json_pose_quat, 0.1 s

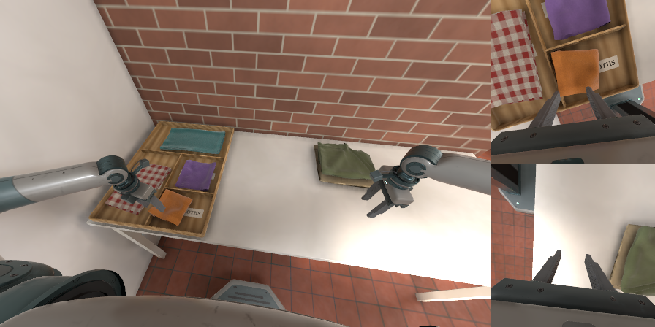R 497 -408 961, 0 0 -100, 100 0 0, 60. L 408 430 903, 5 -6 -100, -16 -99 5, 66. Base. Head 8 50. Camera 131 10 1577, 63 9 -77, 14 -99 0
{"right": {"position": [0.497, -0.408, 0.961], "rotation": [0.000, 0.708, 0.706, 0.000], "gripper": 0.060}, "left": {"position": [0.408, 0.430, 0.903], "rotation": [0.027, 0.996, -0.079, 0.029], "gripper": 0.066}, "base": [0.000, 0.000, 0.000], "head": [0.138, 0.872]}

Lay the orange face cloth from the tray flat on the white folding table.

{"left": {"position": [0.407, 0.444, 0.896], "rotation": [0.104, 0.993, -0.046, 0.019], "gripper": 0.057}}
